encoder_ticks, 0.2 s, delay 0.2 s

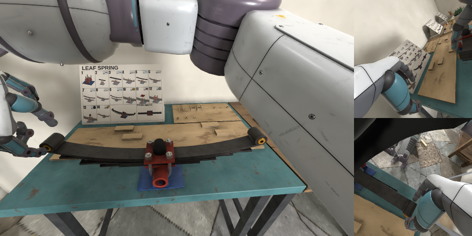R joints 148 -8 -88 85 115 -91 -85, 568 311 174, 55 -1 -84, -84 2 -55, 35, tips 21 20 153, 21 96 155, 8 55 93. L joints -23 97 73 94 128 -62 -43, 711 493 185, 17 -20 -97, -63 73 -26, 57, tips 21 -19 153, 30 -97 155, 6 -96 155. Torso joints 270. Base. Head -4 31. Camera 270 -6 392, 85 -6 -52, -7 -100 0
3733,1956,1052,3011,3355,1012,1076,35,21,20,153,21,96,155,8,55,93,1788,3156,2879,3113,3508,1338,1558,57,21,-19,153,30,-97,155,6,-96,155,270,0,0,2048,2003,2401

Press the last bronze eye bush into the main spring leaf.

3711,1955,1055,2977,3395,994,1050,35,21,20,153,21,96,155,8,55,93,1787,3156,2878,3112,3508,1340,1557,57,21,-19,153,30,-97,155,6,-96,155,271,0,0,2048,2003,2401
